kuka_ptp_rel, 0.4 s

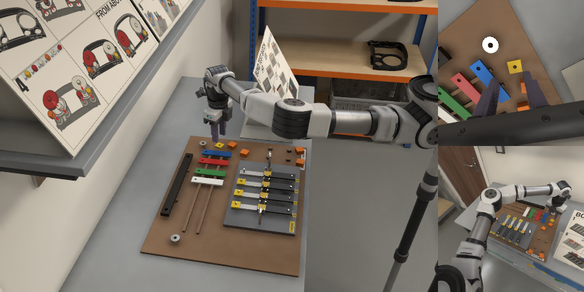R joints -23 98 100 77 80 83 -33, 825 -158 63, -1 1 -100, -34 -94 0, 38. Torso joints 653. Base. Camera 573 1006 915, 17 -78 -60, -98 -20 -2

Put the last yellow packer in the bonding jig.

PTP_REL {A1 1.20, A2 -1.05, A3 0.78, A4 -1.21, A5 0.65, A6 -0.81, A7 -0.01}
